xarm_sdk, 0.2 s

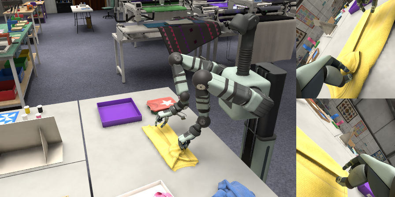R 477 -152 54, 38 1 -93, 93 0 38, 14, tips 12 21 105, 13 58 105, 6 36 63, -8 34 56. L 383 71 29, 0 0 -100, -100 6 0, 0, tips 13 -33 103, 14 -46 104, 6 -37 53, -9 -36 47. Base. Camera 734 1169 893, -13 -89 -44, -99 16 -3
right.set_servo_cartesian([476.7, -151.7, 53.9, 157.9, -0.3, 90.4])
right.set_gripper_position(146)
right.move_thumb(12.4, 20.5, 104.6)
right.move_index(12.5, 57.5, 105.5)
right.move_middle(5.6, 36.3, 62.8)
right.move_ring(-8.5, 33.7, 55.6)
left.set_servo_cartesian([383.2, 70.9, 29.2, -179.7, -0.1, -93.7])
left.set_gripper_position(0)
left.move_thumb(13.2, -33.0, 102.7)
left.move_index(14.3, -46.4, 103.7)
left.move_middle(5.7, -37.3, 52.9)
left.move_ring(-9.1, -36.3, 46.5)
base.move(0.0, 0.0, 0.0)

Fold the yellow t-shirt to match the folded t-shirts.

right.set_servo_cartesian([476.9, -152.0, 53.8, 157.9, -0.2, 90.4])
right.set_gripper_position(147)
right.move_thumb(12.9, 21.1, 104.3)
right.move_index(12.5, 57.1, 105.3)
right.move_middle(5.6, 36.5, 62.0)
right.move_ring(-8.4, 33.8, 55.7)
left.set_servo_cartesian([386.0, 80.0, 29.6, -179.8, -0.1, -95.7])
left.set_gripper_position(5)
left.move_thumb(13.4, -38.8, 100.7)
left.move_index(14.6, -40.7, 101.6)
left.move_middle(5.7, -37.4, 52.9)
left.move_ring(-9.1, -36.3, 46.4)
base.move(0.1, -0.1, 0.0)
